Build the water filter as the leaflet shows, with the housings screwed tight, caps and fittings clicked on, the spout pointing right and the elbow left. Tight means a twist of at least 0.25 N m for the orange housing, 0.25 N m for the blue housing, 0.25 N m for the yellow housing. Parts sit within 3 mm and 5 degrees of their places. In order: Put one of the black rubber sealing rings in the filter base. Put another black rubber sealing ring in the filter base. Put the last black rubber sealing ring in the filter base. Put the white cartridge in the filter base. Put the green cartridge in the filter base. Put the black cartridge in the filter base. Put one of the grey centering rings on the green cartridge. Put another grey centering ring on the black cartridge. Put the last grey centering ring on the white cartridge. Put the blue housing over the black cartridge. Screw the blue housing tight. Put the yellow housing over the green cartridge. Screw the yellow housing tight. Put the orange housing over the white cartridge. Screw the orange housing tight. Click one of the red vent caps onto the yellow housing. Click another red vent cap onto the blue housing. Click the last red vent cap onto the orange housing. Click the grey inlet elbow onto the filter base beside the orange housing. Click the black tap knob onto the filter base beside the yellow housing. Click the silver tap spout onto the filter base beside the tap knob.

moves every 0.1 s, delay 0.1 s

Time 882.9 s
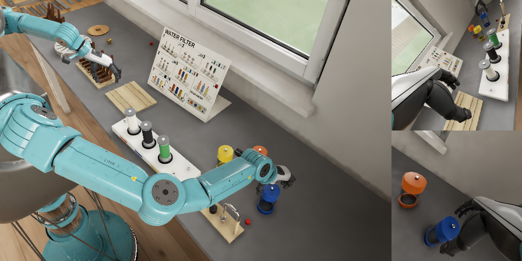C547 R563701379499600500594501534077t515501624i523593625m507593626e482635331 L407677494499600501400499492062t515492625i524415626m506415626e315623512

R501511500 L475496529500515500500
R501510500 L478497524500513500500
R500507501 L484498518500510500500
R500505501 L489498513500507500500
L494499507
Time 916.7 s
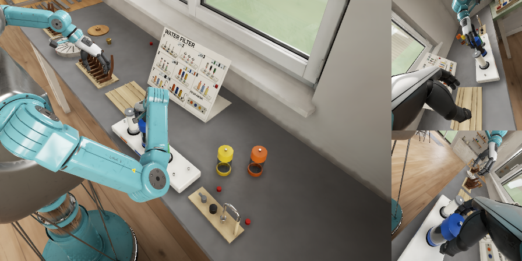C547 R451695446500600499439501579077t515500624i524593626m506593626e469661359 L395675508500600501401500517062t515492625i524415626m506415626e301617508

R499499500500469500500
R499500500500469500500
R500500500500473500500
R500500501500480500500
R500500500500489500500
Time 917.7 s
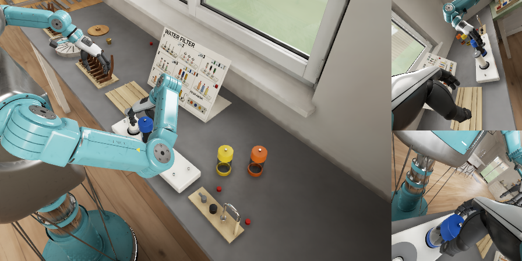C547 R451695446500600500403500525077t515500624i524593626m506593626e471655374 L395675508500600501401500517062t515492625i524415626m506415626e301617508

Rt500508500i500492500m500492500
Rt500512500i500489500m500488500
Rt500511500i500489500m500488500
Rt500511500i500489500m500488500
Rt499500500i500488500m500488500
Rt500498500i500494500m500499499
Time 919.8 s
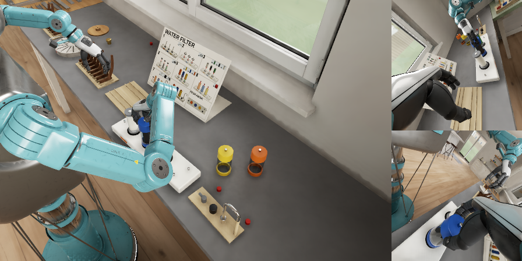C547 R451695446500600500422500563049t515513624i524577625m506578625e470659364 L395675508500600501401500517062t515492625i524415626m506415626e301617508

R501502500500516500500
R501502500500516500500
R501502500500516500500
R502502500500517500500
R502502500500517500500
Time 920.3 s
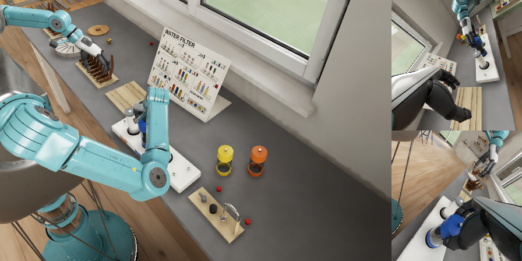C547 R451695446500600500443500582049t516513624i524577625m506578625e469661358 L395675508500600501401500517062t515492625i524415626m506415626e301617508

R502503500500516500500
R502502500499516500500
R501502500499516500500t500528495i499487498
R502502500500516499500
R502503499500517499500
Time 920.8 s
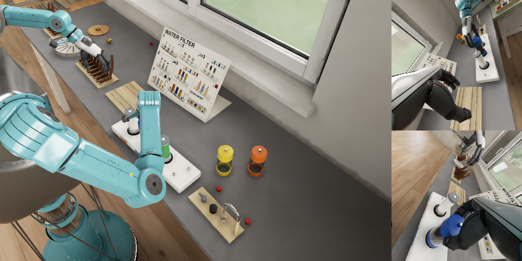C547 R451695446500600500469500595049t516513624i524577625m506578625e466664355 L395675508500600501401500517062t515492625i524415626m506415626e301617508

R502502499500517500500
R502502499500516500500
R502503500500516500500
R502502499500517500500
R502502499499517500500
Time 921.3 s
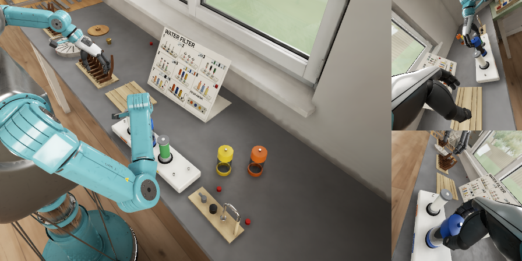C547 R451695447500600500495500600049t516513624i524577625m506578625e461668354 L395675508500600501401500517062t515492625i524415626m506415626e301617508

R502503500499516499500
R502503499500516499500t499527494m500485496
R502502499500516500500
R502502499499517500500
R502503499499517500500
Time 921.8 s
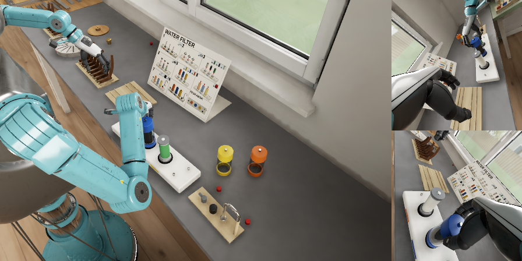C547 R451695447500600501527500596049t516513624i524577625m506578625e455672355 L395675508500600501401500517062t515492625i524415626m506415626e301617508

R502503499500516499500
R502502499500516499500
R502502499499517500500
R502503499499517500500
R502503499499516500500
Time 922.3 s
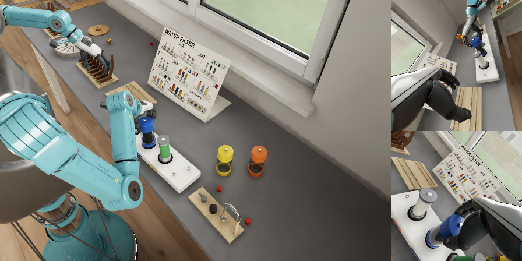C547 R451695447500600501554500584049t515513624i524577625m506578625e448676359 L395675508500600501401500517062t515492625i524415626m506415626e301617508

R502502498499516500500
R502503498499517500500
R502503498499517499500
R502502498499516499500
R502503498499516500500
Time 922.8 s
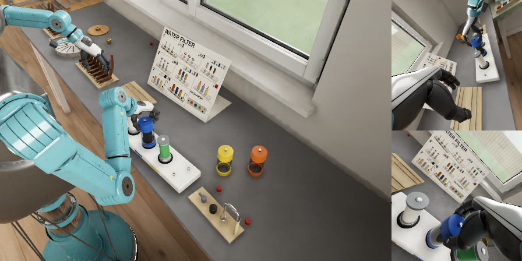C547 R452695447500600501576500565049t515513624i525577625m506578625e441678364 L395675508500600501401500517062t515492625i524415626m506415626e301617508

R502503498499517500500
R502503498499517500500
R502503498499516500500
R501502498499516500500
R501502498499517500500
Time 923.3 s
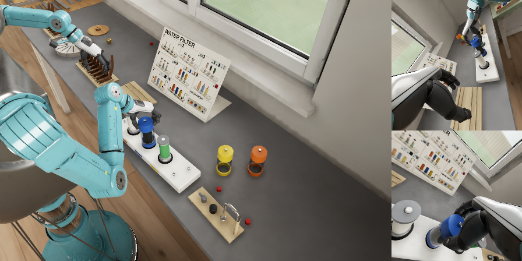C547 R452695447500600501592500540049t515513624i525576625m506578625e435679371 L395675508500600501401500517062t515492625i524415626m506415626e301617508

R501503498499517500500
R501503497499513500500
hold
R501503498499502500500
hold
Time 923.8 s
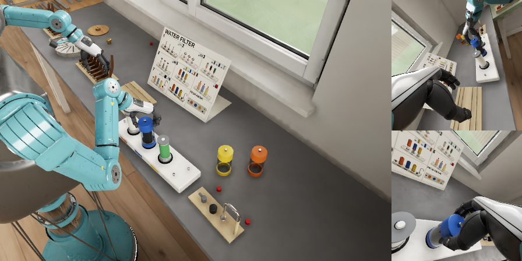C547 R452695447500600500598500518049t515513624i525576625m506578625e430679376 L395675508500600500401500517062t515492625i524415626m506415626e301617508

hold
R501502497t500514498i499494499m500493498
R500502496t500500501i500499500m500499500
R500502496t500499500i500501500m500501500
R500501495t499499500i500502500m500502500
R499501496t499499499i500502500m500502500
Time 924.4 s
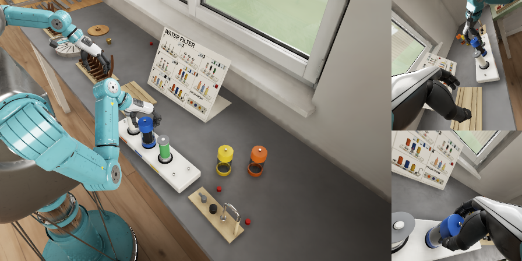C547 R452695446500600500598500518053t516510625i525578625m506579625e430679375 L395675508500600500401500517062t515492625i524415626m506415626e301617508

R499500497t499498500i499502500m500503500
Rt499493500i499509500m500508500
Rt500490500i499515499m500512500
Rt500493500i499512500
Ri499505500
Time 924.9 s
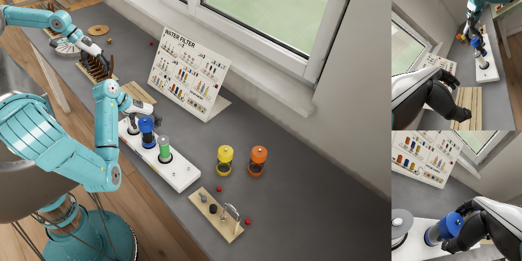C547 R452695445500600500598500518069t515504624i524589625m507587625e430679375 L395675508500600501401500517062t515492625i524415626m506415626e301617508

hold
R500500500499497500500i500498500
R500500500499491500500
R500500500500483500500
R500500500501475500500
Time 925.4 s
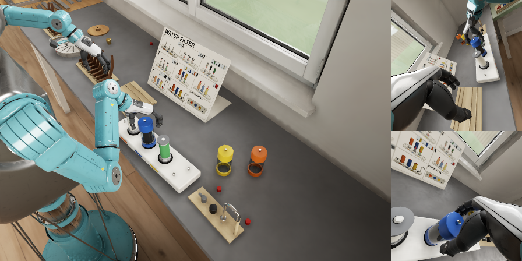C547 R452695445500600499597500523077t515500624i524593625m507593625e431679374 L395675508500600501401500517062t515492625i524415626m506415626e301617508

R500500500500470501500e522499478
R500500501500469501500
R500499501500469500500
R500499500500469500500
R500500500500470501500
